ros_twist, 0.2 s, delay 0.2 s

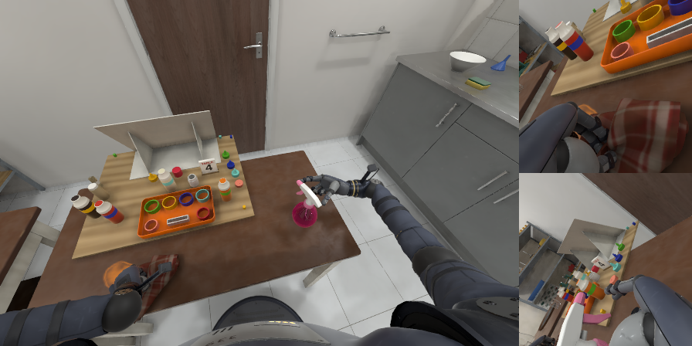R 489 -229 134, -44 90 -1, 89 43 -16, 96, tips 15 -13 123, 24 106 124, 6 107 125, -10 41 65, -21 39 59. L 270 339 21, 0 1 -100, -73 -68 -1, 1, tips 16 -42 122, 22 -59 126, 4 -56 125, -13 -51 122, -28 -54 109. Base. Camera 126 -7 701, 63 -6 -77, -9 -100 0

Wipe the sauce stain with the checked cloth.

right_twist: {linear: {x: 0.037, y: -0.076, z: 0.001}, angular: {x: 0.00, y: 0.00, z: 0.00}}
right_gripper: {position: 0.096}
right_thumb: {thumb_x: 0.000, thumb_y: 0.000, thumb_z: 0.000}
right_index: {index_x: 0.000, index_y: 0.000, index_z: 0.000}
right_middle: {middle_x: 0.000, middle_y: 0.000, middle_z: 0.000}
right_ring: {ring_x: 0.000, ring_y: 0.000, ring_z: 0.000}
right_little: {little_x: 0.000, little_y: 0.000, little_z: 0.000}
left_twist: {linear: {x: 0.000, y: 0.000, z: 0.000}, angular: {x: 0.00, y: 0.00, z: 0.00}}
left_gripper: {position: 0.000}
left_thumb: {thumb_x: 0.000, thumb_y: 0.000, thumb_z: 0.000}
left_index: {index_x: 0.000, index_y: 0.000, index_z: 0.000}
left_middle: {middle_x: 0.000, middle_y: 0.000, middle_z: 0.000}
left_ring: {ring_x: 0.000, ring_y: 0.000, ring_z: 0.000}
left_little: {little_x: 0.000, little_y: 0.000, little_z: 0.000}
cmd_vel: {linear: {x: 0.000, y: 0.000}, angular: {z: 0.00}}
